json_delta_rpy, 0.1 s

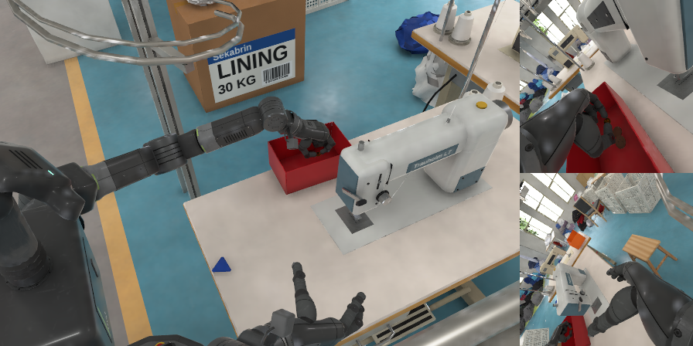R 474 -195 1080, 61 76 -24, 66 -65 -39, 96, tips 15 -12 123, 21 106 124, 4 106 125, -13 107 122, -28 104 102. L 733 273 840, 13 -2 -99, -98 16 -13, 4, tips 18 -33 107, 18 -59 108, 6 -45 64, -10 -42 58, -22 -41 52. Camera 276 -457 1726, 23 63 -75, 91 -41 -6

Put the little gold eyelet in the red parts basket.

{"left": {"position": {"x": 0.8, "y": 0.2, "z": -15.0}, "rotation": {"roll": 0.0, "pitch": 1.1, "yaw": 0.3}, "grip": 0.01}}
